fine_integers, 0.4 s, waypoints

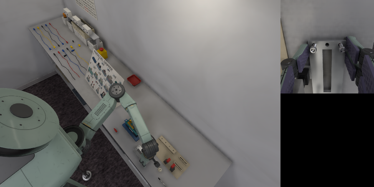R 477 -299 20, 0 0 -100, -99 11 0, 57. Base. Camera 232 -424 1094, 45 39 -81, 68 -73 3
47741,-29862,2032,20914,-23430,-17,5721,0,0,0

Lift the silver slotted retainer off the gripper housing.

47708,-29878,1624,21014,-23337,-1,7240,5,14,1
